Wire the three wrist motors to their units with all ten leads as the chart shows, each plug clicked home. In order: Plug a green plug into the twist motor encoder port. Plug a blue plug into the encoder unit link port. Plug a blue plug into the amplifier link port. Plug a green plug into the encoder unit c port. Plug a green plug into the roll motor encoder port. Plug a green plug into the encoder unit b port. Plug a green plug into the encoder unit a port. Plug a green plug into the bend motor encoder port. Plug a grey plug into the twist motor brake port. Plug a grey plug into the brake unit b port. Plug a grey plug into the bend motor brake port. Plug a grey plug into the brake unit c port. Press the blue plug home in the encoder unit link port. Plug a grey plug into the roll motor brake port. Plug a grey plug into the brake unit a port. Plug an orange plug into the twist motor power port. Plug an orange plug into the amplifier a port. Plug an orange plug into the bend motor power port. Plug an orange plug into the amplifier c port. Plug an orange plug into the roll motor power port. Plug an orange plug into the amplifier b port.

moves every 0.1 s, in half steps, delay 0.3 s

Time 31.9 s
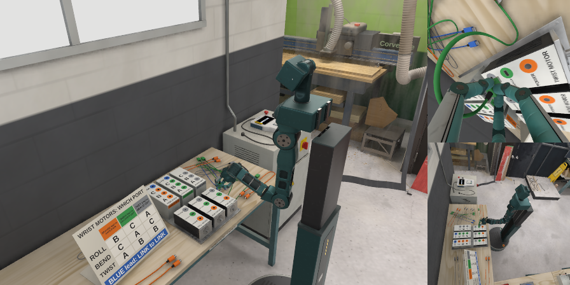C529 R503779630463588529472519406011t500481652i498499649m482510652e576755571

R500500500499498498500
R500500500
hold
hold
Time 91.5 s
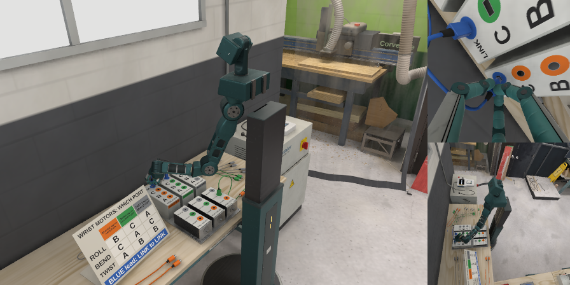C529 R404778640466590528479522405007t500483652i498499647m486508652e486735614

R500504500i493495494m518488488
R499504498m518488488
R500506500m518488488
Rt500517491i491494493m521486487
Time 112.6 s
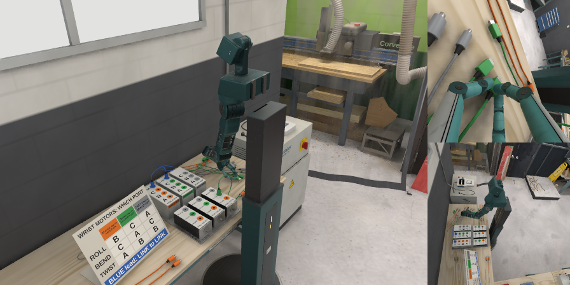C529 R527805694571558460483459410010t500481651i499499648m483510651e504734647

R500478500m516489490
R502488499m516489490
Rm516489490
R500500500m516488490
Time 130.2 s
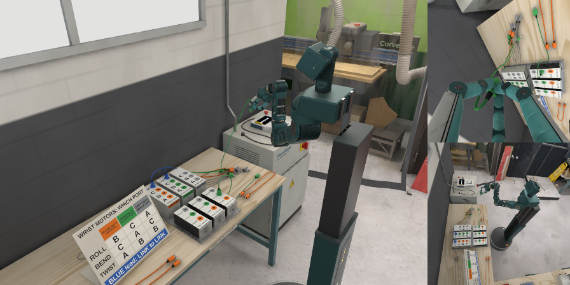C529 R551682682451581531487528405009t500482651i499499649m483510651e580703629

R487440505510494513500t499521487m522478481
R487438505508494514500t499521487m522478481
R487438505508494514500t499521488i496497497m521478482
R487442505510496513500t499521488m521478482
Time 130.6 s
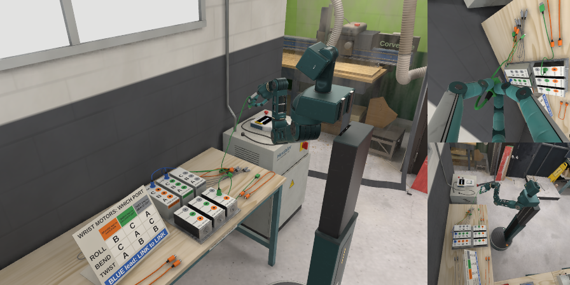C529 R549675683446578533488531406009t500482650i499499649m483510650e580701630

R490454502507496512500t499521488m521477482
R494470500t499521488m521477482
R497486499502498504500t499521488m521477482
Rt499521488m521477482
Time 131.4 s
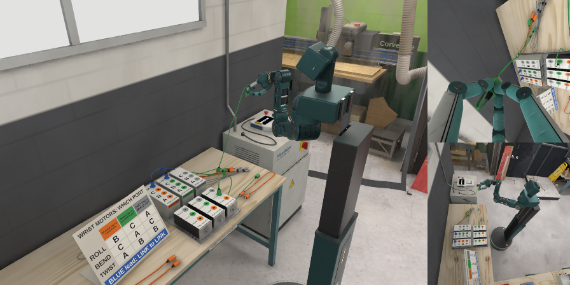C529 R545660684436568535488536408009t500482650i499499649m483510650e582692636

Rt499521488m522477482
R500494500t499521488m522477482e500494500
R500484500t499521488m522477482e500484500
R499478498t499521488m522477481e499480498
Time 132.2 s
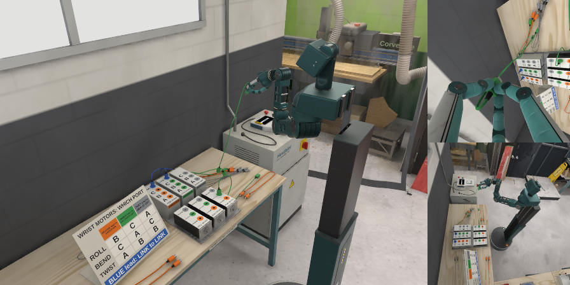C529 R545656684436568535488536408009t500482650i499499649m483510650e582689636

Rt499521488m522477481
Rt499521488m522477481
Rt499521488m522477481
Rt499521488m522477481
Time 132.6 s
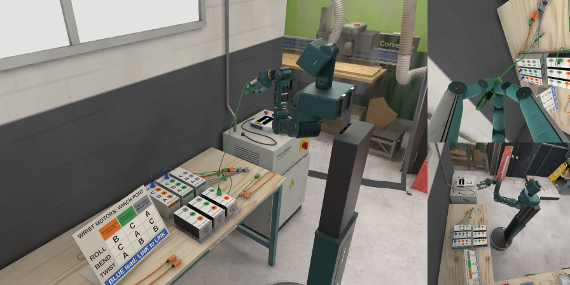C529 R546656684436568535488536408009t500482650i499499649m483510650e582688636

Rt499521488m522477481 B502500500
Rt499521488m522477481 B503500500
Rt499521488m522477481 B504500500
Rt499521488m522477481 B505500500
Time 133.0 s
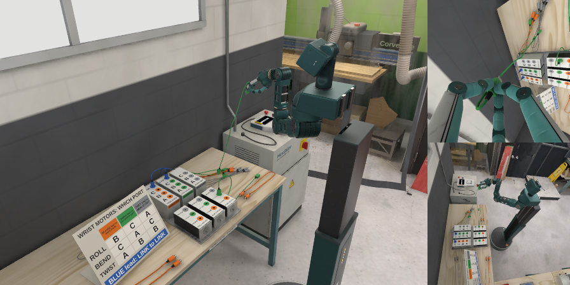C529 R546656684436568535488536408009t500482650i499499649m483510650e582688636

Rt499521488m522477481 B507500500
Rt499521488m522477481 B508500500
Rt499521488m522477481 B509500500
Rt499521488m522477481 B510500500
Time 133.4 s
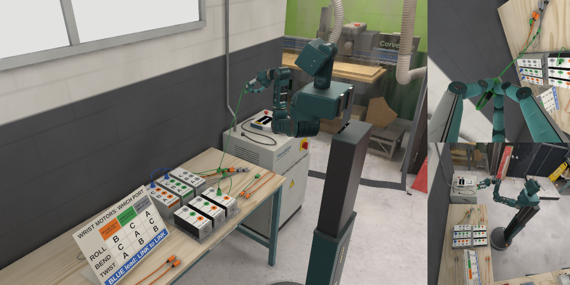C529 R544656685436568535488536408009t500482650i499499649m483510650e580688637

Rt499521488m522477481 B511500500
Rt499521488m522477481 B511500500
Rt499521488m522477481 B512500500
Rt499521488m522477481 B513500500
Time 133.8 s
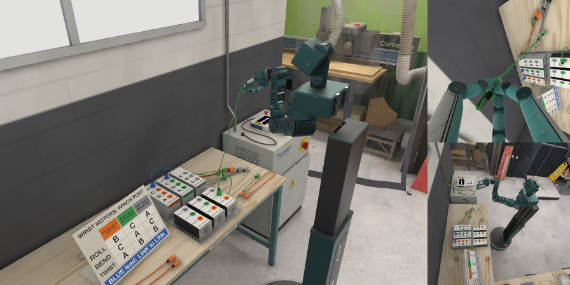C529 R541656688436568535488536408009t500482650i499499649m483510650e578688639

Rt499521488m522477481 B514500500
Rt499521488m522477481 B515500500
Rt499521488m522477481 B516500500
Rt499521488m522477481 B516500500
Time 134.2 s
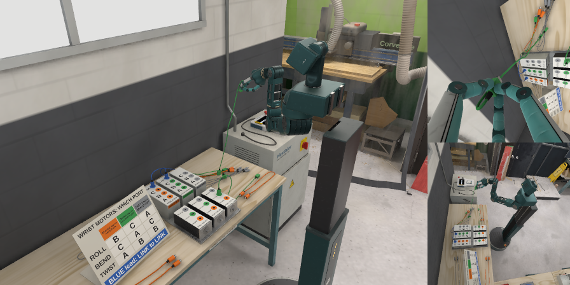C529 R537656691436568535488536408009t500482650i499499649m483510650e574688642

Rt499521488m522477481 B516500500
Rt499521488m522477481 B517500500
Rt499521488m522477481 B517500500
Rt499521488m522477481 B517500501
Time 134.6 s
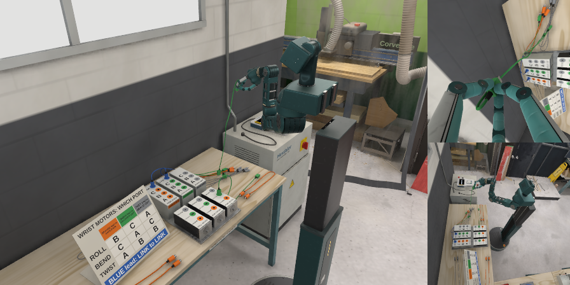C529 R531656695436568535488536408009t500482650i499499649m483510650e568688646

Rt499521488m522477481 B518500501
Rt499521488m522477481 B518500500
Rt499521488m522477481 B518500500
Rt499521488m522477481 B517500500
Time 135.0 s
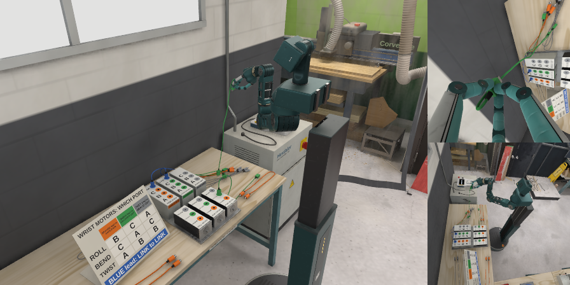C529 R526656699436568535489536408009t500482650i499499649m483510650e563688651

Rt499521488m522477481 B517500500
Rt499521488m522477481 B517500500
Rt499521488m522477481 B517500500
Rt499521488m522477481 B516500500
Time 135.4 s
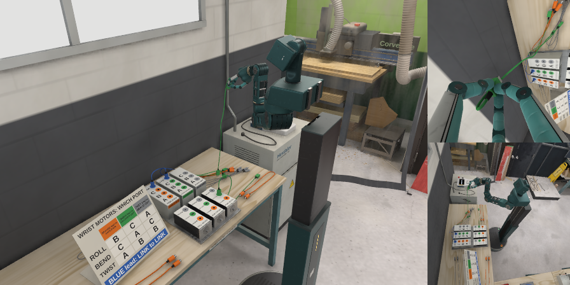C529 R520656704436568535489536408009t500482650i499499649m483510650e557688655

Rt499521488m522477481 B516500500
Rt499521488m522477481 B515500500
Rt499521488m522477481 B515500500
Rt499521488m522477481 B514500500
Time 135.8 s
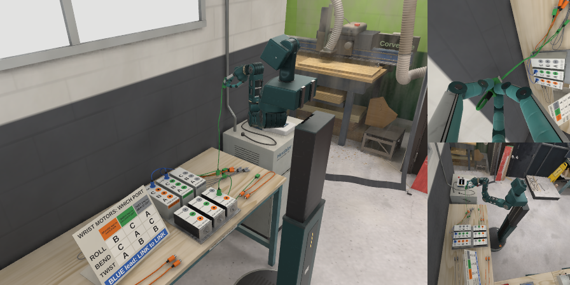C529 R514656708436568535489536408009t500482650i499499649m483510650e551688660

Rt499521488m522477481 B513500500
Rt499521488m522477481 B512500500
Rt499521488m522477481 B511500500
Rt499521488m522477481 B511500500
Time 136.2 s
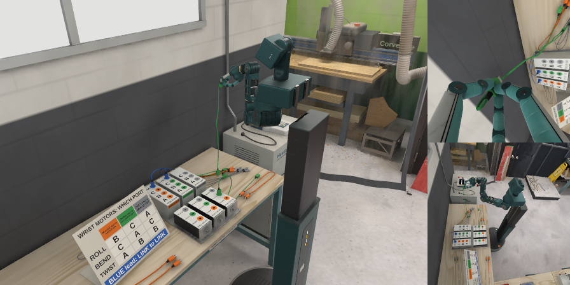C529 R509656712436568535489536408009t500482650i499499649m483510650e546688664

Rt499521488m522478481 B510500500
Rt499521488m522478481 B508500500
Rt499521488m522478481 B507500500
Rt499521488m522478481 B506500500
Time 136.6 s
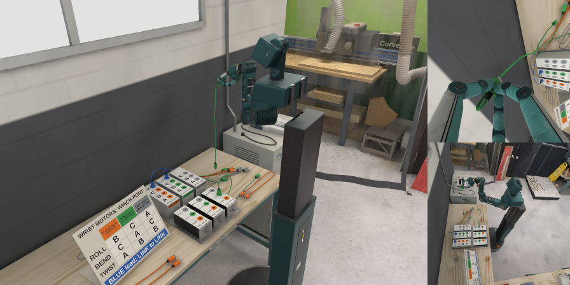C529 R506656715436568535489536408009t500482650i499499649m483510650e542688667

Rt499521488m522478481 B505500500
Rt499521488m522478481 B504500500
Rt499521488m522478481 B503500500
Rt499521488m522478481
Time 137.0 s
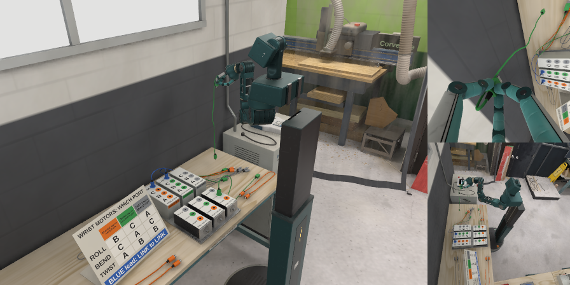C529 R503656717436568535489536408009t500482650i499499649m483510650e540688669

Rt499521488m522478481
Rt499521488m522478481
Rt499521488m522478481
Rt499521488m522478481
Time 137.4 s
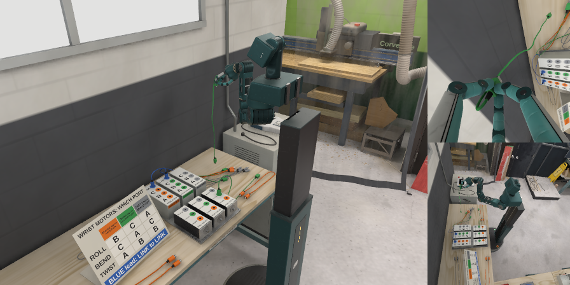C529 R503656718436568535489536408009t500482650i499499649m483510650e539688669

Rt499521488m522478481
R498500501t499521488m522478481
Rt499521488m522478481
Rt499521488m522478481
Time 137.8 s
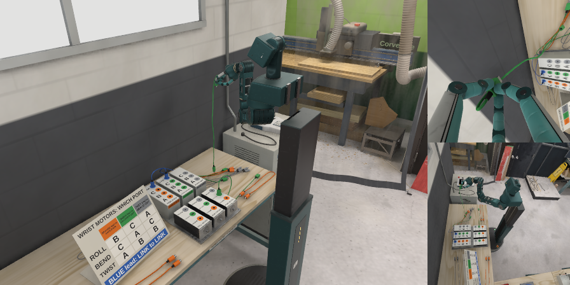C529 R503656717436568535489536408009t500482650i499499649m483510650e539688669

Rt499521488m522478481
Rt499521488m522478481
Rt499521488m522478481
Rt499521488m522478481
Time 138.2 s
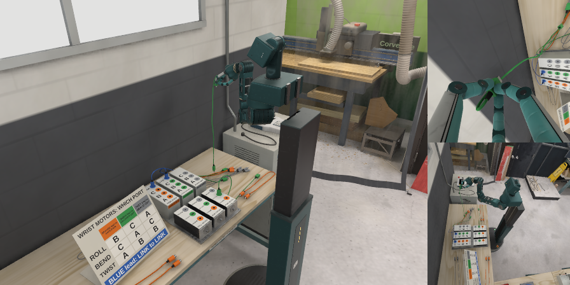C529 R503656718436568535489536408009t500482650i499499649m483510650e539688669

Rt499521488m522478481
Rt499521488m522478481
Rt499521488m522478481
Rt499521488m522478481
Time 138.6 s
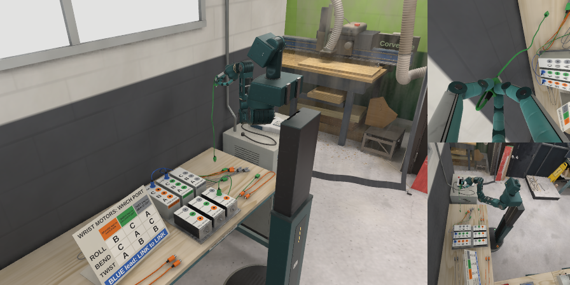C529 R503656718436568535489536408009t500482650i499499649m483510650e539688669

Rt499521488m522478481
Rt499521488m522478481
Rt499521488m522478481
Rt499521488m522478481
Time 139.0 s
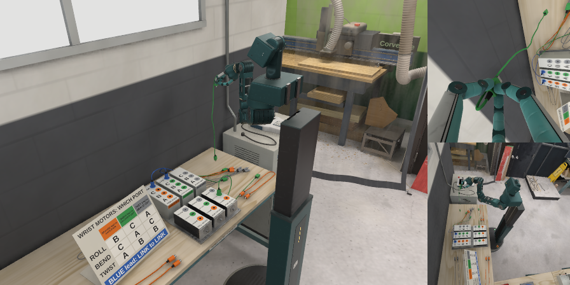C529 R503656718436568535489536408009t500482650i499499649m483510650e539688669

Rt499521488m522478481
Rt499521488m522478481
Rt499521488m522478481
Rt498521488m522478481
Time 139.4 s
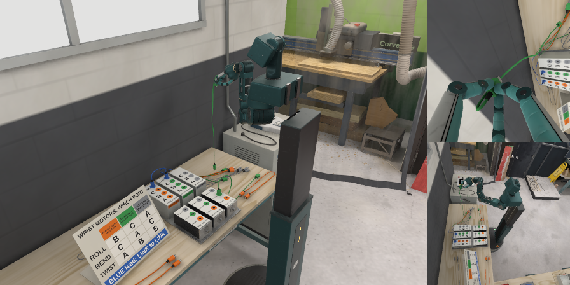C529 R503656718436568535489536408009t500482650i499499649m483510650e539688669

Rt498521488m522478481
Rt498521488m522478481
Rt498521488m522478481
Rt498521488m522478481
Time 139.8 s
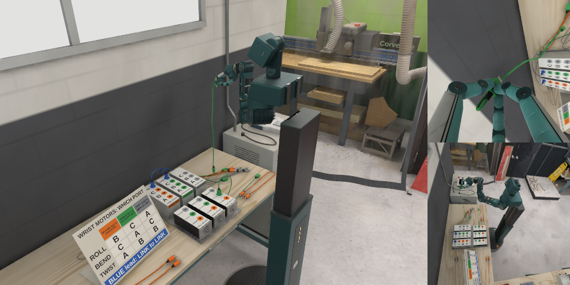C529 R503656718436568535489536408009t500482650i499499649m483510650e539688669

Rt498521489m522478481
Rt498521489m522478481
Rt498521488m522478481
Rt498521488m522478481
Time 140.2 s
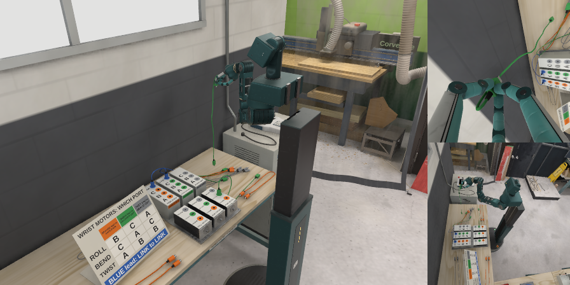C529 R503656718436568535489536408009t500482650i499499649m483510650e539688669

Rt498521488m522478481
Rt498521488m522478481
Rt498521488m522478481
Rt498521488m522478481
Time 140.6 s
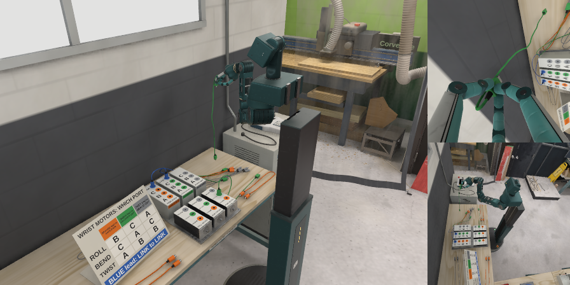C529 R503656718436568535489536408009t500481650i499499649m483510650e539688669

Rt498521488m522478481
Rt498521488m522478481
Rt498521488m522478481
Rt498521488m522478481
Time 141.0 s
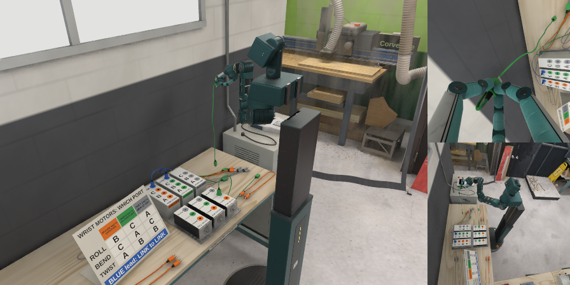C529 R503656718436568535489536408009t500481650i499499649m483510650e539688669

Rt498521488i496498498m522478481
Rt499521488m522478481
Rt499521488m522478481
Rt499521488m522478481
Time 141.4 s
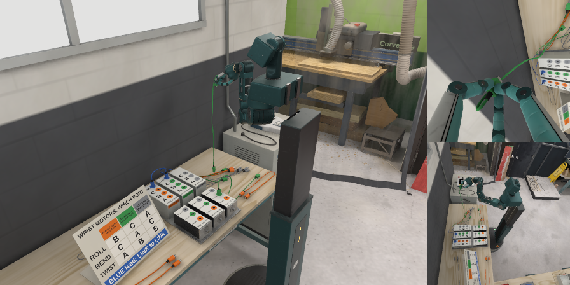C529 R503656718436568535489536408009t500481650i499499649m483510650e539688669

Rt499521488m522478481
Rt499521488m522478481
Rt499521488m522478481
Rt499521488m522478481
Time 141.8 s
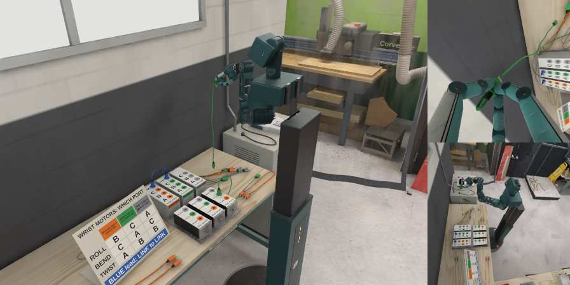C529 R503656718436568535489536408009t500481650i499499649m483510650e539688669

Rt499521488m522478481
Rt499521488m522478481
Rt499521488m522478481
Rt499521488m522478481
